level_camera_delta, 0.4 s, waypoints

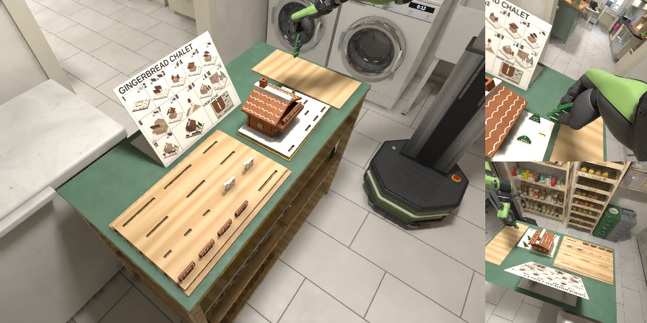R 188 588 1003, -7 99 -15, -77 4 63, 4, tips 15 34 124, 24 52 126, 6 54 125, -10 43 56. Base. Camera 836, -1 78 62, 100 1 0

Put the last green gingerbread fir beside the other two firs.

R500598500500500500496t502510497i498493497m500496498r500500500 B500500500
